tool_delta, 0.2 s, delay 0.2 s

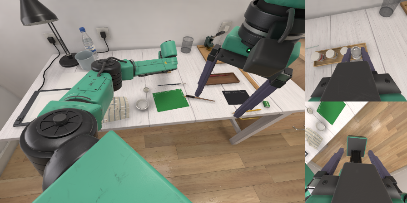R 146 216 162, 0 100 0, 78 0 -63, 80. L 71 457 663, 0 71 70, 100 -1 0, 31. Camera 554, 0 80 60, 100 0 0

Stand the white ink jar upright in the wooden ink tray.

R500500500500500500500 L492508531508501492491
